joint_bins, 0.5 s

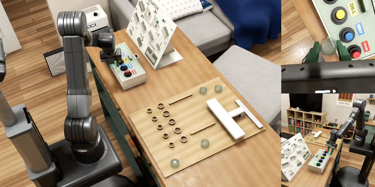R joints -61 41 91 4 34 -11, 369 433 124, 8 22 -97, 93 -37 0, 39. Torso joints 506. Base. Camera 7 -916 1432, 23 62 -75, 90 -43 -8

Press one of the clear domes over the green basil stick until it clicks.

120 161 50 119 170 154 68 128 128 128 128
